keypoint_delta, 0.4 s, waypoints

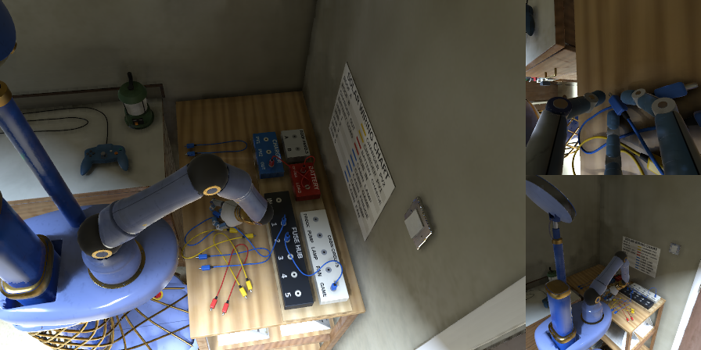R -103 1295 717, -58 72 38, 60 69 -40, 25, tips 0 -21 146, 18 10 147, -18 10 147. Base. Camera 2098, 3 83 56, 100 -4 0

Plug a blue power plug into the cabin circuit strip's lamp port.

R500505500511511494491488507t500510500i492495500m507496500 B500500500
